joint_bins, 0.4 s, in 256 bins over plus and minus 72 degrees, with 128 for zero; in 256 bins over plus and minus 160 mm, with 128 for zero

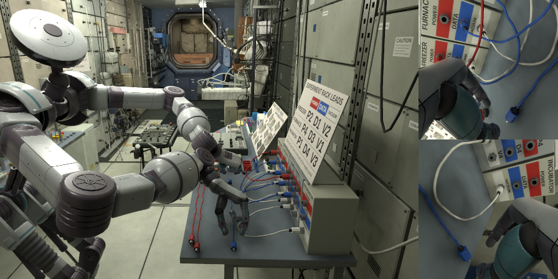R joints 102 41 -90 105 25 -96 49, 783 -241 69, 2 -64 -77, 100 3 0, 18, tips 21 31 153, 23 85 155, 8 54 92. L joints 112 36 -102 103 33 -96 59, 780 210 69, -1 64 -77, -100 0 1, 18, tips 22 -31 154, 23 -85 155, 9 -54 93. Torso joints 424. Base. Camera 746 -1047 653, -5 95 -32, 100 5 -1

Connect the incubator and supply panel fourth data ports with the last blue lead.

125 126 127 125 126 127 130 38 128 128 128 128 128 128 128 128 128 125 128 127 126 125 129 130 39 128 128 128 128 128 128 128 128 128 128 128 128 128
